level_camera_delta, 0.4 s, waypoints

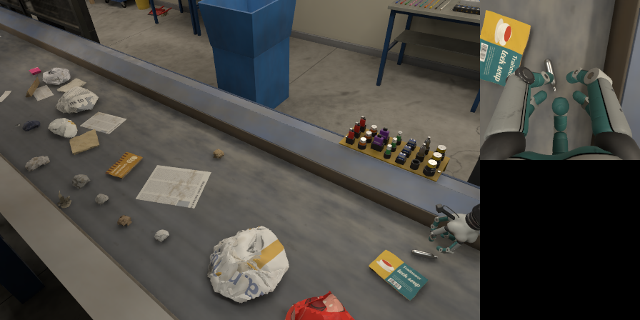R 623 1093 737, -33 91 23, 94 32 8, 40, tips 0 -31 146, 29 -10 147, 19 26 146, 13 -17 93, -31 -10 147. Base. Camera 1189, -6 66 75, 100 8 0

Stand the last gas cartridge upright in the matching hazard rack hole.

R507509479501473502499t500500500i500500500m500500500r500500500l500500500
